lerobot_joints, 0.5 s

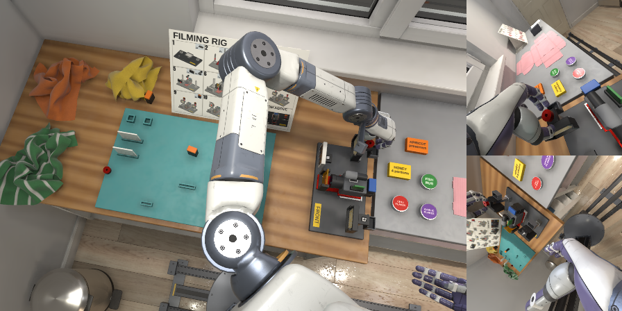R joints 39 65 -60 111 -58 65 -100, 365 -130 278, -47 88 4, 19 15 -97, 96, tips 15 -12 123, 21 106 124, 4 106 125, -13 107 122, -28 104 102. L joints 92 45 -124 93 92 -20 -4, 576 183 167, 0 1 -100, -66 75 1, 36, tips 15 -21 124, 24 -72 125, 6 -73 125, -10 -40 66, -21 -39 60. Torso joints 900. Base. Camera 38 188 1139, 21 23 -95, 74 -68 0
{"right_j1.pos": 39.3, "right_j2.pos": 64.7, "right_j3.pos": -59.6, "right_j4.pos": 111.4, "right_j5.pos": -57.8, "right_j6.pos": 65.0, "right_j7.pos": -99.6, "right_grip.pos": 100, "right_thumb_x.pos": 15.0, "right_thumb_y.pos": -12.0, "right_thumb_z.pos": 123.1, "right_index_x.pos": 21.1, "right_index_y.pos": 105.7, "right_index_z.pos": 124.2, "right_middle_x.pos": 4.0, "right_middle_y.pos": 106.2, "right_middle_z.pos": 125.3, "right_ring_x.pos": -12.5, "right_ring_y.pos": 106.7, "right_ring_z.pos": 121.6, "right_little_x.pos": -28.1, "right_little_y.pos": 104.4, "right_little_z.pos": 102.2, "left_j1.pos": 91.8, "left_j2.pos": 45.0, "left_j3.pos": -124.4, "left_j4.pos": 92.6, "left_j5.pos": 92.3, "left_j6.pos": -20.2, "left_j7.pos": -3.9, "left_grip.pos": 38, "left_thumb_x.pos": 14.6, "left_thumb_y.pos": -21.0, "left_thumb_z.pos": 124.2, "left_index_x.pos": 23.8, "left_index_y.pos": -72.2, "left_index_z.pos": 125.3, "left_middle_x.pos": 6.0, "left_middle_y.pos": -72.6, "left_middle_z.pos": 125.4, "left_ring_x.pos": -9.6, "left_ring_y.pos": -40.3, "left_ring_z.pos": 65.7, "left_little_x.pos": -21.4, "left_little_y.pos": -38.9, "left_little_z.pos": 59.8, "t1.pos": 900.4, "forward.pos": 0.0, "left.pos": 0.0, "turn_left.pos": 0.0}

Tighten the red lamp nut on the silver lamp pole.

{"right_j1.pos": 38.6, "right_j2.pos": 64.4, "right_j3.pos": -59.2, "right_j4.pos": 111.1, "right_j5.pos": -58.1, "right_j6.pos": 65.0, "right_j7.pos": -99.9, "right_grip.pos": 100, "right_thumb_x.pos": 14.9, "right_thumb_y.pos": -11.9, "right_thumb_z.pos": 123.1, "right_index_x.pos": 21.1, "right_index_y.pos": 105.6, "right_index_z.pos": 124.2, "right_middle_x.pos": 3.9, "right_middle_y.pos": 106.2, "right_middle_z.pos": 125.3, "right_ring_x.pos": -12.6, "right_ring_y.pos": 106.7, "right_ring_z.pos": 121.6, "right_little_x.pos": -28.1, "right_little_y.pos": 104.4, "right_little_z.pos": 102.2, "left_j1.pos": 85.4, "left_j2.pos": 46.8, "left_j3.pos": -116.0, "left_j4.pos": 100.5, "left_j5.pos": 45.3, "left_j6.pos": -35.5, "left_j7.pos": 58.3, "left_grip.pos": 38, "left_thumb_x.pos": 14.9, "left_thumb_y.pos": -20.8, "left_thumb_z.pos": 124.2, "left_index_x.pos": 23.9, "left_index_y.pos": -72.5, "left_index_z.pos": 125.3, "left_middle_x.pos": 6.0, "left_middle_y.pos": -73.3, "left_middle_z.pos": 124.7, "left_ring_x.pos": -9.7, "left_ring_y.pos": -40.3, "left_ring_z.pos": 65.8, "left_little_x.pos": -21.2, "left_little_y.pos": -39.4, "left_little_z.pos": 59.2, "t1.pos": 903.1, "forward.pos": 0.0, "left.pos": 0.0, "turn_left.pos": 0.0}
